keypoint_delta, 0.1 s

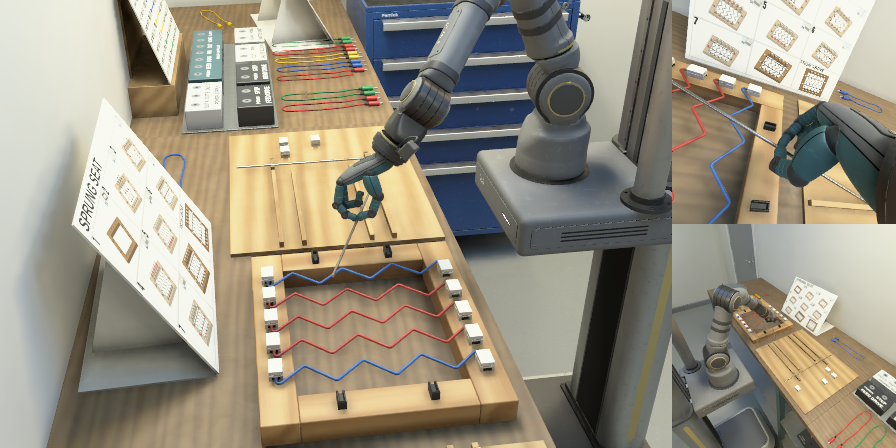R 21 641 1089, -1 95 -33, -96 8 26, 0, tips 15 32 90, 16 44 92, 5 37 56. Base. Camera 743, -1 51 86, 100 2 0

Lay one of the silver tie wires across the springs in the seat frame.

R525504437514500503504500497t500503499i500497499m500500500
